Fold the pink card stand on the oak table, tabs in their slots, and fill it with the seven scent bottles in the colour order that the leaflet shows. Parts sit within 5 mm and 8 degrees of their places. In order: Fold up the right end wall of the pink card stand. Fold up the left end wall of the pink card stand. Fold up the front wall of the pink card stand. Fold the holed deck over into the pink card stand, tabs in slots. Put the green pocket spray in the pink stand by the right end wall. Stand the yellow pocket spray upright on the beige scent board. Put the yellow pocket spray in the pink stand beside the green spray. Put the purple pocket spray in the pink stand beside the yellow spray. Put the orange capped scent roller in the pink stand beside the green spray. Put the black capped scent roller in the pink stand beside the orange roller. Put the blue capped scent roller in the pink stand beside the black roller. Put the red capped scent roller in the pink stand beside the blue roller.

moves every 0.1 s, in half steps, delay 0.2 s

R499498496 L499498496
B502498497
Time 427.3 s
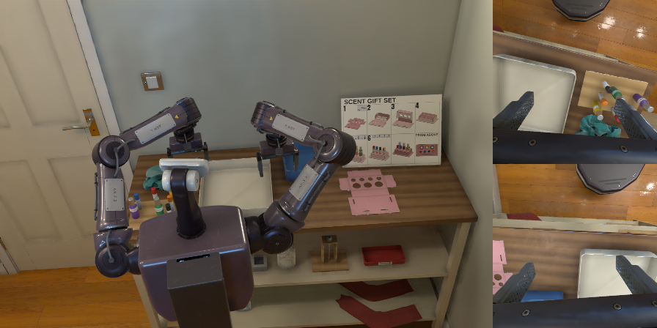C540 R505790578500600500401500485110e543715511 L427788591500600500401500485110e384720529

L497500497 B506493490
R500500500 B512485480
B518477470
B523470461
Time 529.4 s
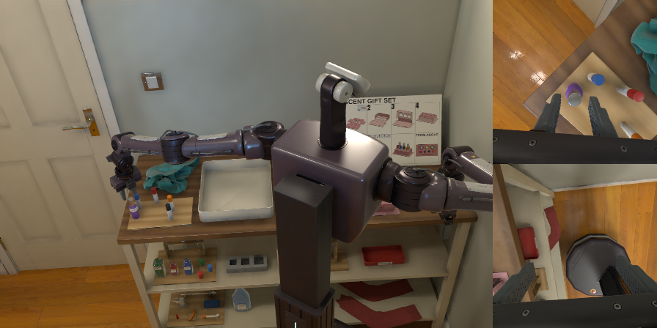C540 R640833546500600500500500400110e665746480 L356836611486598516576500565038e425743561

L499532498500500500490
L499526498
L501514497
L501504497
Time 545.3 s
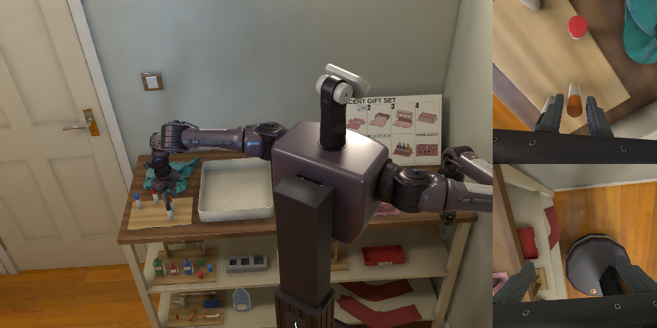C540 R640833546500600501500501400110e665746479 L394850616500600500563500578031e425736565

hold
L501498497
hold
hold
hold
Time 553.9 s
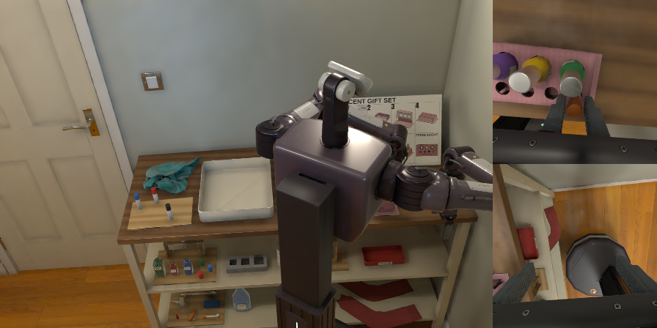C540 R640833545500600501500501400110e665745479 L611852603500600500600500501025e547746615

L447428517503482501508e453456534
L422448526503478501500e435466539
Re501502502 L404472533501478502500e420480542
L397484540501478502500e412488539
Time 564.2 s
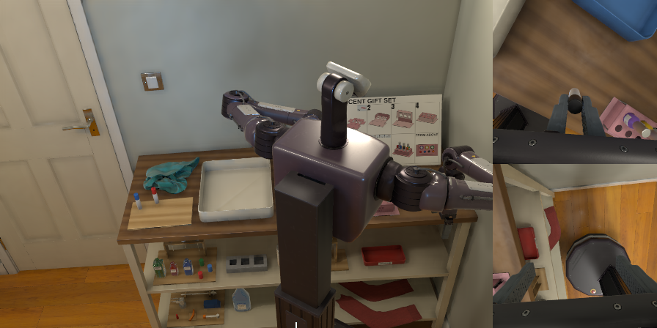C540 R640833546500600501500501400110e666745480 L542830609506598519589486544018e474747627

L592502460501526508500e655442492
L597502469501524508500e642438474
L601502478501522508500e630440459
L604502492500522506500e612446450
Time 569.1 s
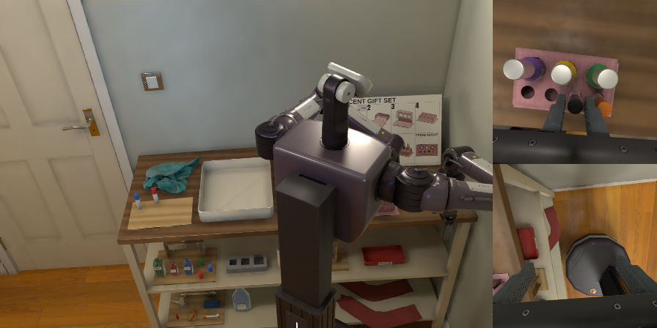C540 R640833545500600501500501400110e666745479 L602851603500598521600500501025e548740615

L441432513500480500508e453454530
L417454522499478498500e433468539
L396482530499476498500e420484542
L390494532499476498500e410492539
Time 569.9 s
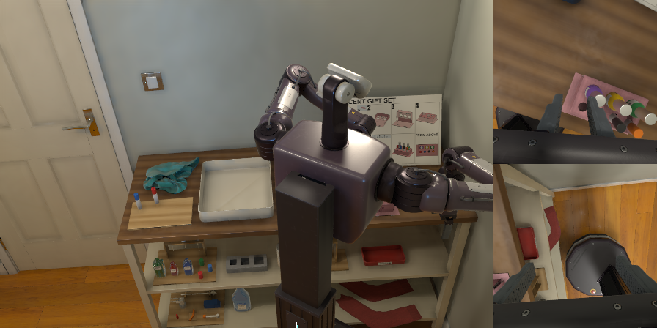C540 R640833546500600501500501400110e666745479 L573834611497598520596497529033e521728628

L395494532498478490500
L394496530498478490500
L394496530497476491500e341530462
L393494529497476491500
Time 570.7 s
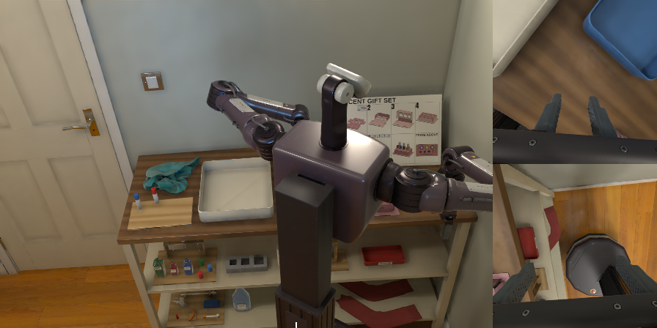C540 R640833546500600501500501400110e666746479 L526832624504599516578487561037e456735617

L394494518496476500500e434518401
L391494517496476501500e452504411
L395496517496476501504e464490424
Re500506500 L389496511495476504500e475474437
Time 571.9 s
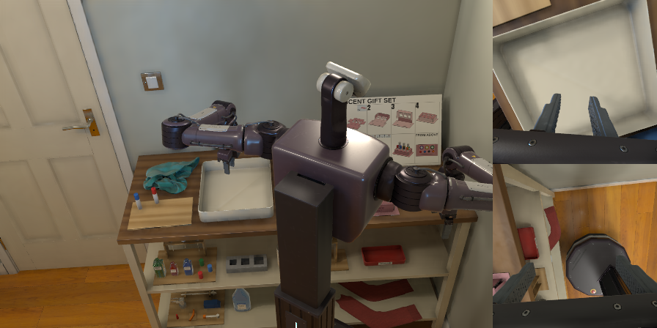C540 R640833546500600501500501400110e665745480 L453828633492599508536495593038e426733567

L388496486500478511500e499492485
L388498486499478509500e500492487
L386500486500476506500e500496494
L388498486500476504500e499500498
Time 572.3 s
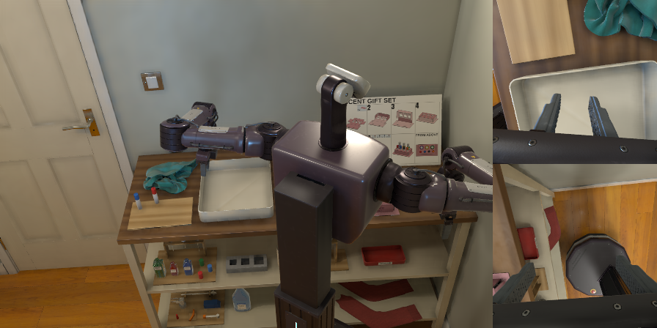C540 R640833546500600500500500400110e665746479 L428828632483599504519499598038e425732562

L388496486501478504500e501498502
L391498482501478502500e501502508
L393498482501478502500
L393498482501478502500
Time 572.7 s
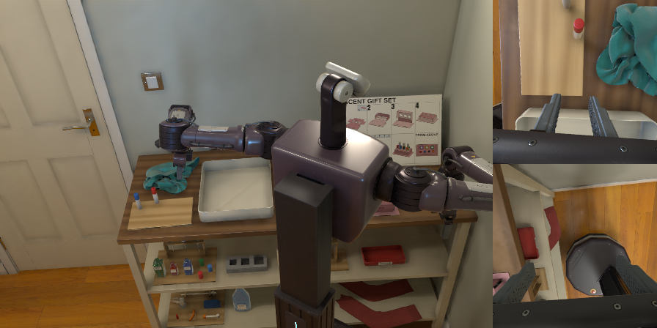C540 R640833546500600500500500400110e665746480 L403828629480598500501500600038e425731562

L393500482501476502500
L393502482500476500500
L398504484500478500500
L423510488501482502500
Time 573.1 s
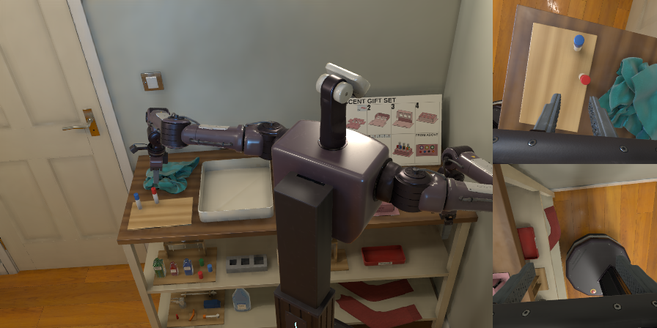C540 R640833546500600501500501400110e665746479 L379828625480598497483500599038e426732568

L450518491501488502500
L461522493501490502500
L466524495501490502500
L479532501501492504500e515514535
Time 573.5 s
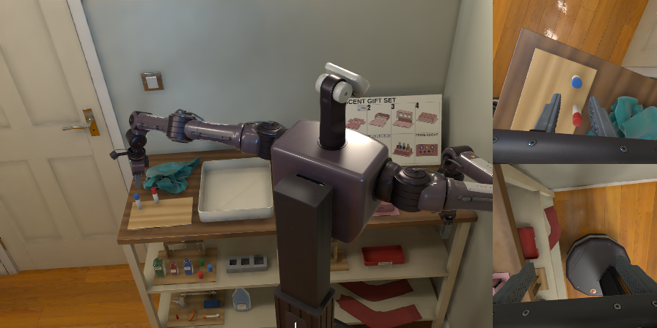C540 R640833546500600500500500400110e665746479 L362832623481598494470500595038e429738582

L494536502501496502500e509494520
L504524492
L504508492500498500500
hold
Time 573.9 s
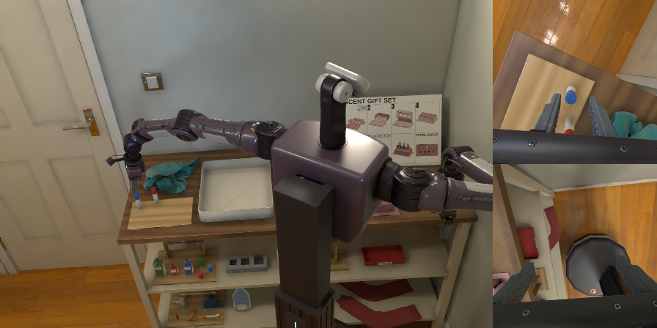C540 R640833546500600500500500400110e665746479 L357839623480598493465500594038e432741590

hold
hold
hold
hold
L502496495
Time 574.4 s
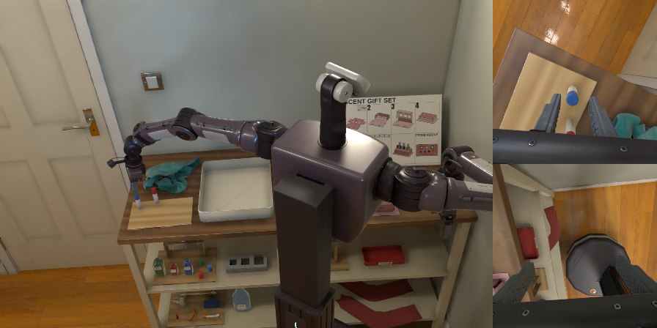C540 R640833546500600500500500400110e665746479 L357840623481598493464500593038e433741590

L504494494
hold
hold
hold
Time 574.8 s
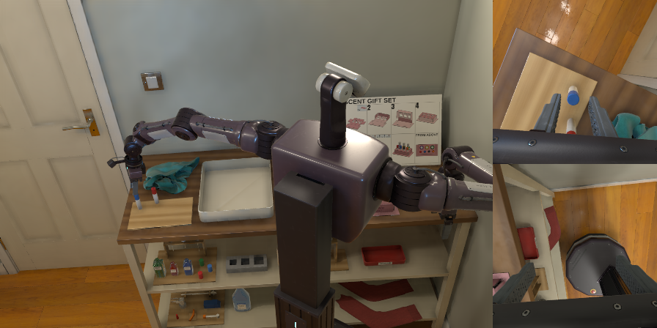C540 R640833546500600500500500400110e665746479 L358840623480598493464500593038e432740589

L501510497
L502520495500500500497
L499518498501502502507
L499512498
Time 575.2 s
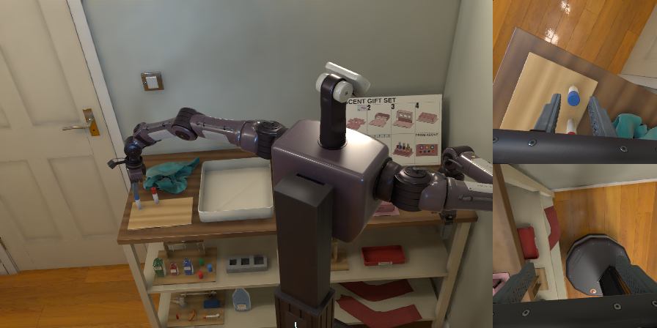C540 R640833546500600500500500400110e665746479 L358841623480598493464500593038e432740590

L499510498
L490506508503500503500
L493508505e521514533
L510514492500500496500e522518537
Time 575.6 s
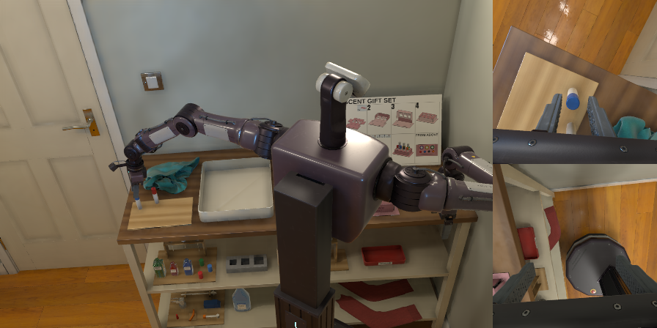C540 R640833546500600500500500400110e665746479 L357844623479598493465499594035e434739593

L520518473495498493500e519522527
Le509522514
hold
L504498499
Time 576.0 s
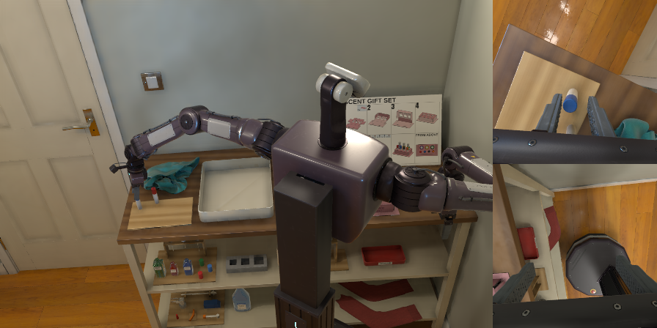C540 R640833546500600500500500400110e665746479 L358847622480598492464501593035e437742598

Le503510501
L501498497
hold
hold
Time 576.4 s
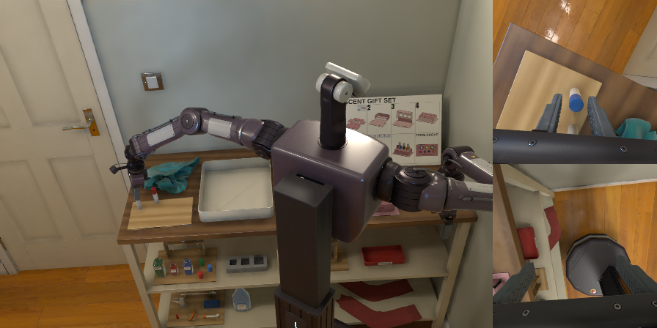C540 R640833546500600501500501400110e665746479 L358847622480598492464500593035e438744599

hold
hold
hold
hold
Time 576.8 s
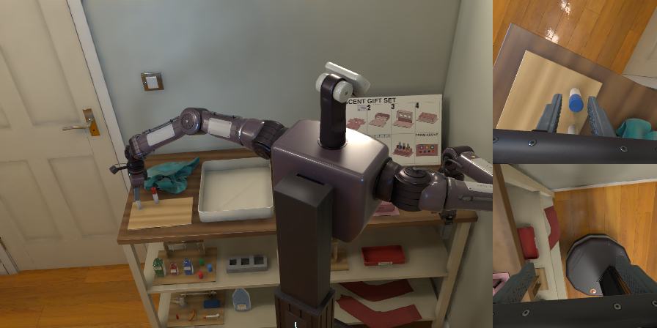C540 R640833546500600500500500400110e665746479 L358847622480598492464500593035e438744599

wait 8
L501498497500500500496
L501506497
Re500500500 L501516497e495508493
Re500500500 L500514496501500497506e494506489
Re500500500 Le494504489
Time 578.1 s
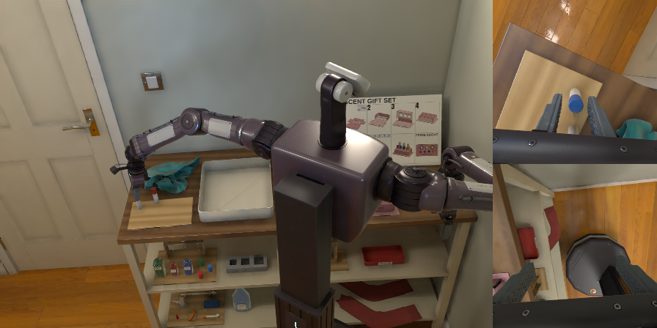C540 R640833546500600500500500400110e665746479 L358848622480598492464500593035e438745599

Le495498491
L499498498499500498481
hold
hold
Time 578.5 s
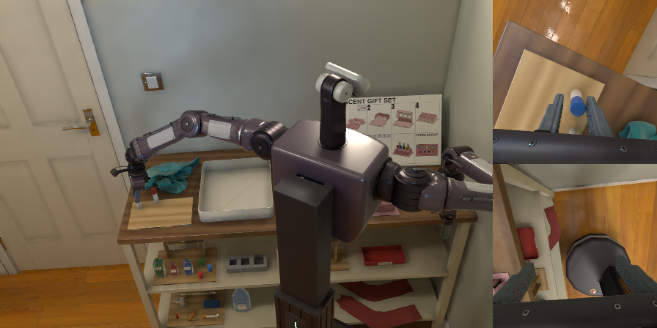C540 R640833546500600500500500400110e665746479 L358850621480598493464500593031e437746598

hold
hold
hold
hold
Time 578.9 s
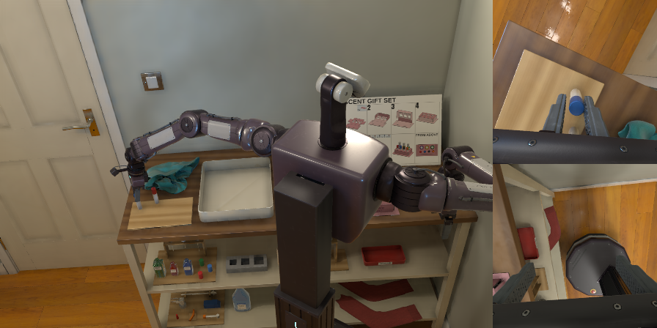C540 R640833546500600500500500400110e665746479 L358850622481598492464500593019e437746597

hold
L501474497501500502492
L501446497
L501420497500500500500
L503406497
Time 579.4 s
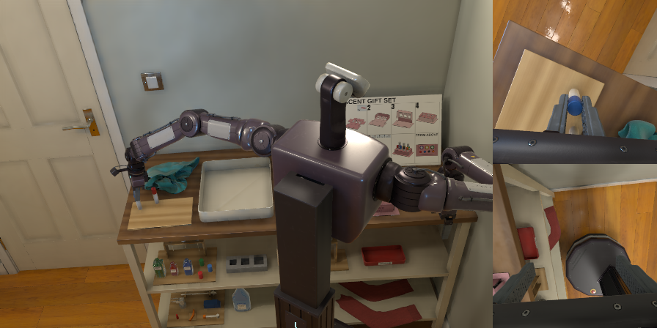C540 R640833546500600500500500400110e665746479 L358848622480598493464500593018e438744598

L508400499499502498500
L520408503499504498500
L550432507500510500500e552436543
L576458510500518500500e573438554
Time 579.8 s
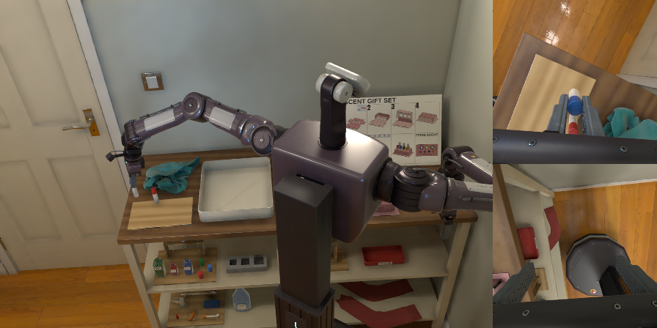C540 R640833546500600500500500400110e665746479 L359829622480598493465500594018e442732604

L595476516499520498500e582446555
L602486518499520498500e582448542
L599492515499520498500e579448529
L592492513499520498500e571458521
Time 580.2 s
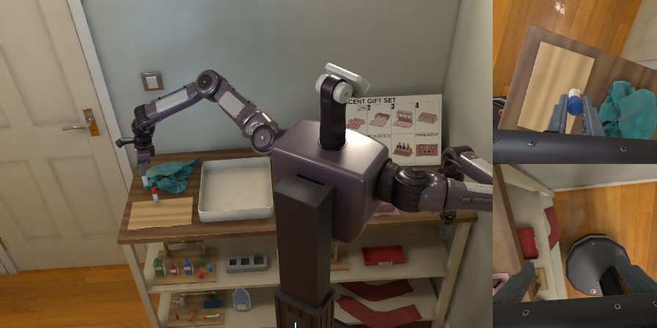C540 R640833546500600500500500400110e665746479 L374818625479598495476500597018e456718614

L572490512500516500500e557464511
L551494507500512500500e537468501
L529496502e516480498
hold
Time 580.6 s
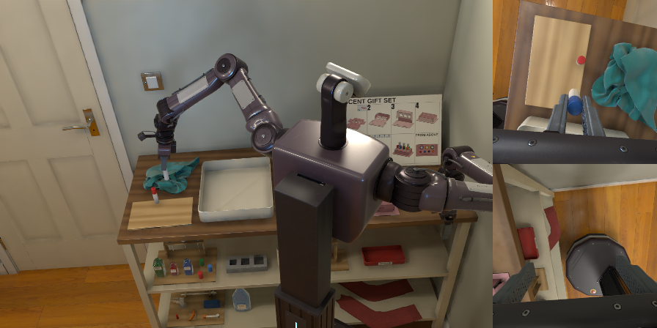C540 R640833546500600500500500400110e665746479 L393817629479598498490500600018e472708619

hold
hold
hold
hold
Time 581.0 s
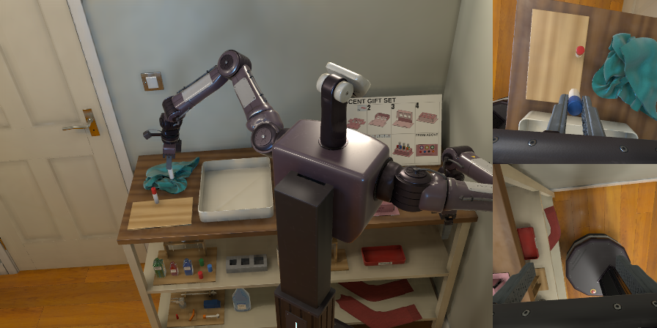C540 R640833546500600500500500400110e665746479 L397816629479598498493500600018e474706619

hold
L499498498
L498500501e496496495
L499502503500502500500e490490491
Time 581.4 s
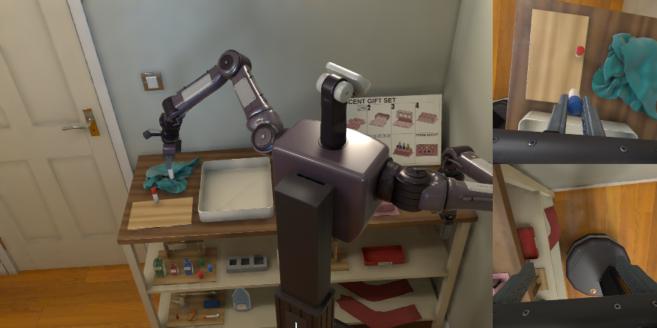C540 R640833546500600500500500400110e665746479 L397816630479598498493500600018e474706619

L500502504e487488488
L498500505500502500500e486486484
L498502505500502500500e482484479
L500504506500504500500e477482477
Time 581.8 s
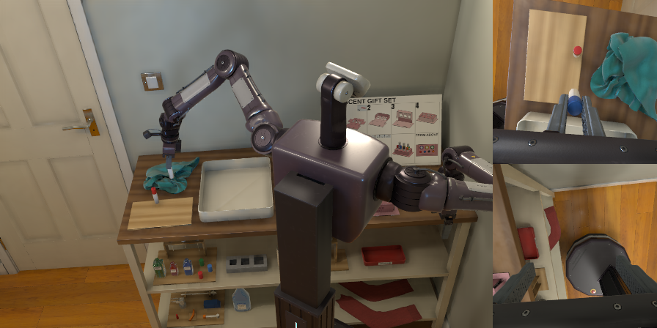C540 R640833546500600500500500400110e665746479 L397817631479598498494500600018e472704617

L503504508e475480473
L505506507501504502500e472480470
L510508505501504502500e468482465
L515508505500504500500e467484463
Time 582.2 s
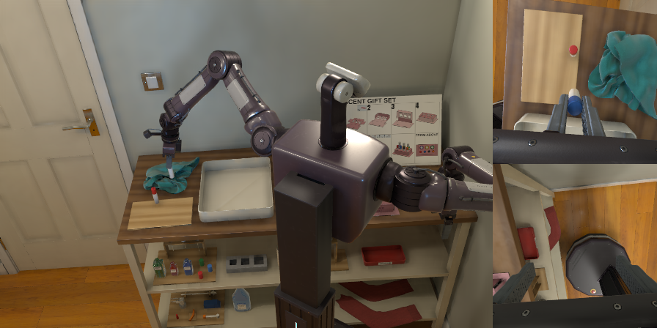C540 R640833546500600500500500400110e665746479 L397818633479598499496500600018e466700612

L518508504500506500500e465488462
L520506503500506500500e463490458
L525506504500508500500e463496456
L531506503500508500500e463500456
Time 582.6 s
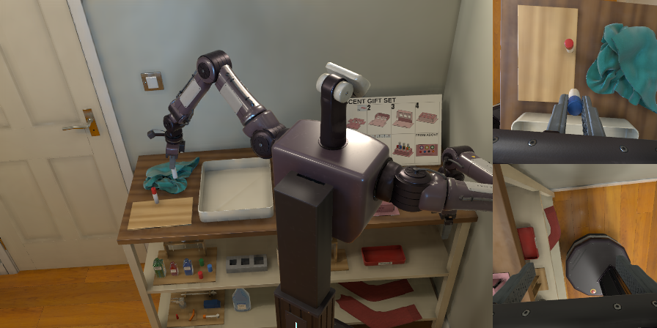C540 R640833546500600500500500400110e665746479 L400821635479598500500500600018e459697603

L534504500500510500500e461502457
L534502500500510500500e461506457
L537500501500512500500e463512456
L537498501500512500500e466516459
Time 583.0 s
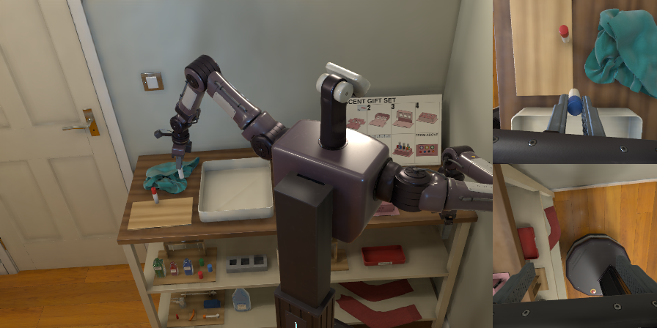C540 R640833546500600500500500400110e665746479 L406822636479598501506500600018e450696593

L537496501500512500500e468516460
L539494501500514500500e469518462
L536490500500514500500e472520465
L534488500500514500500e476520468
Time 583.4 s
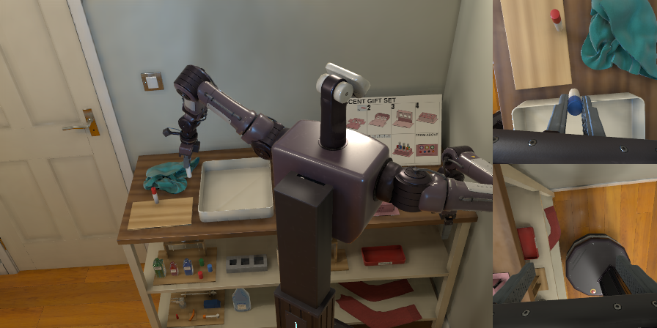C540 R640833546500600500500500400110e665746479 L415822637480598503517500599018e443699584

L532488499500514500500e477522472
L527488499500512500500e480520475
L525490497500512500500e484520478
L521490499500510500500e487518481
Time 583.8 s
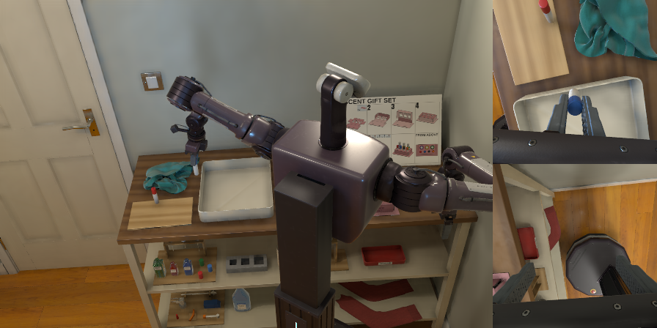C540 R640833546500600501500501400110e665746479 L422820637480598506527500596018e437703576

L516490498500508500500e489514487
L512490498500508500500e492512490
L510494498e493508494
L506496498500502500500e497506497
